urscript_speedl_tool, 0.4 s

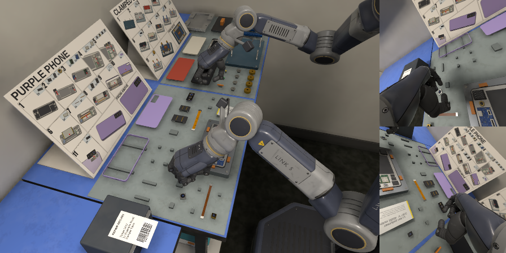R 56 568 784, 0 100 0, -96 0 -27, 9, tips 17 30 107, 18 65 108, 7 43 74, -10 40 66, -21 39 60. L -13 593 412, 0 100 0, 100 0 5, 12, tips 17 -28 106, 18 -66 108, 6 -44 74, -10 -40 66, -21 -39 60. Base. Camera 636, -2 71 71, 100 3 0

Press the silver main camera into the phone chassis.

speedl(in_tool([0.000, 0.000, 0.000, 0.00, 0.00, 0.00]), a=5) # right
rq_move(230) # right
set_thumb([0.000, 0.000, 0.000]) # right
set_index([0.000, 0.000, 0.000]) # right
set_middle([0.000, 0.000, 0.000]) # right
set_ring([0.000, 0.000, 0.000]) # right
set_little([0.000, 0.000, 0.000]) # right
speedl(in_tool([-0.078, -0.051, 0.056, 0.00, 0.00, -0.11]), a=5) # left
rq_move(220) # left
set_thumb([0.000, 0.000, 0.000]) # left
set_index([0.000, 0.000, 0.000]) # left
set_middle([0.000, 0.000, 0.000]) # left
set_ring([0.000, 0.000, 0.000]) # left
set_little([0.000, 0.000, 0.000]) # left
set_base([0.000, 0.000, 0.000])
